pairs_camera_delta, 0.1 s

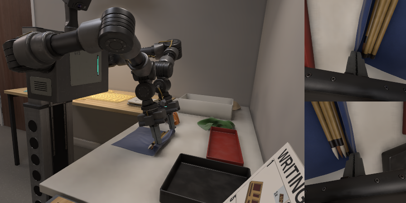R 24 159 820, 24 97 10, 89 -18 -41, 2. L 98 123 1001, 24 97 9, -89 18 42, 2. Base. Camera 1161, 5 -97 -22

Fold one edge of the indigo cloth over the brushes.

R: position x=-9 y=-2 z=+3 rotation rx=-1.3 ry=+0.6 rz=-3.1 grip=-2 | L: position x=-9 y=-1 z=+4 rotation rx=-1.6 ry=+0.6 rz=-3.2 grip=-2 | base forward=+0 left=+0 turn_left=+0.0
